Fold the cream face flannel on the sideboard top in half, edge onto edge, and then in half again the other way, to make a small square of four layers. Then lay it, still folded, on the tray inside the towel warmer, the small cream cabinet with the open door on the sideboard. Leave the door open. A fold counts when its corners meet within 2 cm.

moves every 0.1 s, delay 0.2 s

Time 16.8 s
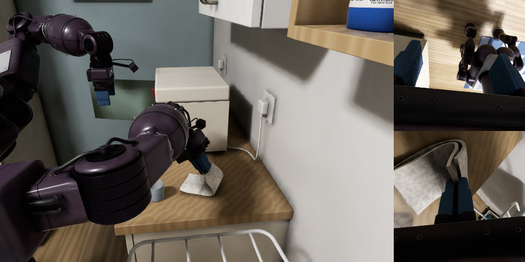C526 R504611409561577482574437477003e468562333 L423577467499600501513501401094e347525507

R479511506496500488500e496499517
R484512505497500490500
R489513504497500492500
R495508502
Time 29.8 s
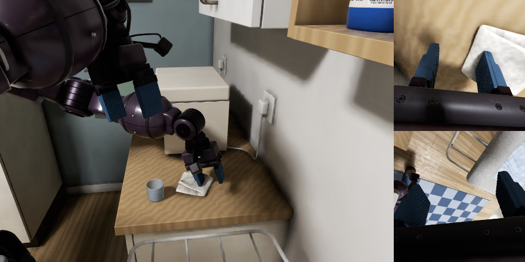C526 R472548358525595482576469442094e434518285 L511618408534594491410535526052e413566439

L499507499499500500503
L499507499499500500503
L499507500500500500503
hold
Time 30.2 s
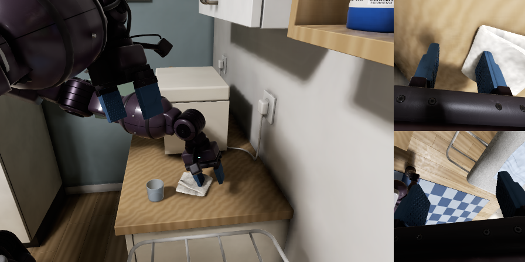C526 R472549358525595481576469442094e434518285 L511618407534594491410535526054e414566439

L499507500
hold
hold
L494505509499493498500
L488502517498487496500
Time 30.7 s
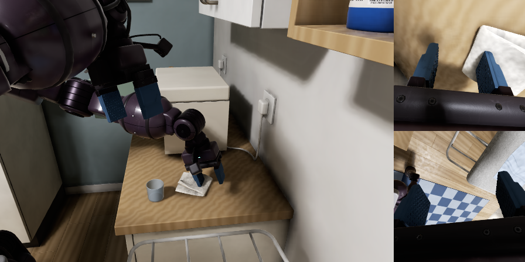C526 R472548358525595481576469442094e434518285 L511618407533594491410535526054e414566439

L482502522499485495500
L478502520499486494500
L472501517499487493500
L467501517500487492500
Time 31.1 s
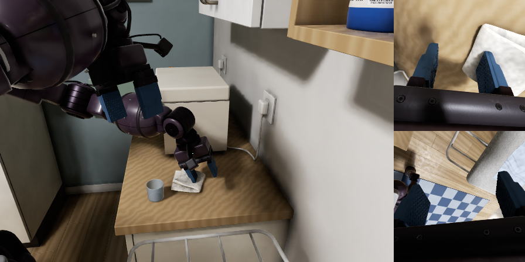C526 R473548358525595482576469442094e434518285 L502617416543590498410543505055e406574453

L463502517500488492500
L462502517500490492500
L462503520501493493500
L464503523501496493500
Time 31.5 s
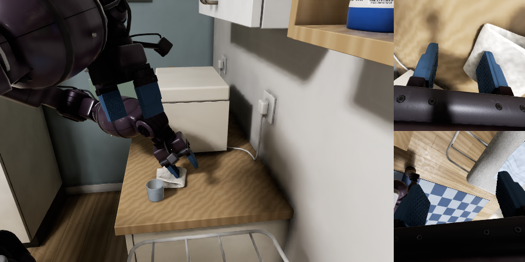C526 R472548358525595482576469442094e434518285 L487616423554584506416554491055e393583468

L465503525501498494500
L465503526501500495500
L466503527501500495500
L466503527501500495500
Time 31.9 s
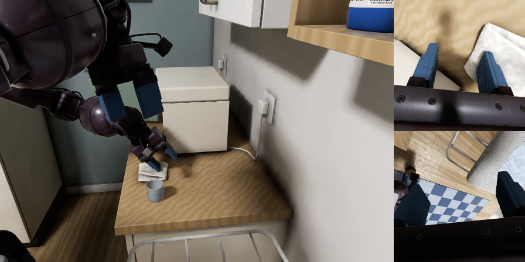C526 R472548358525595482576469442094e434518285 L471615433561578508422562490054e378587482

L468504525501501495500
L471504523501501496500
L476504520501500496500
L481502515501500497500
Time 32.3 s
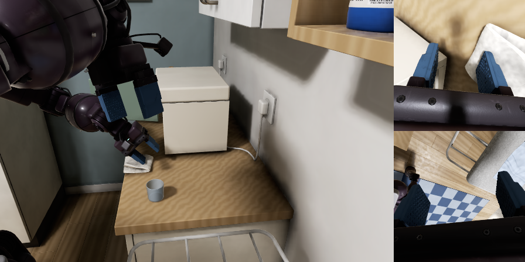C526 R472548358525595482576469442094e434518285 L460615442567574508427567491054e363587493

L487492509501500497500
L492482503501500495500
L487481500501500493500
L477487499501500493500
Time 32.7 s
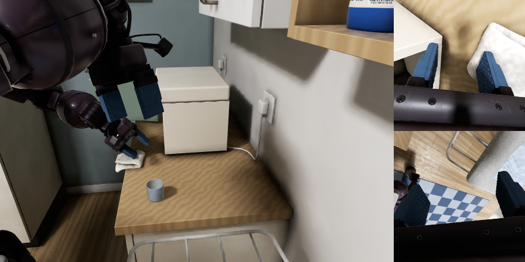C526 R473548359525595481576469443094e435518285 L454610446572569509431572491055e355585498

L468494500502500492500
L465499500501499491500
L466506499501500490500
L471513498501500490500
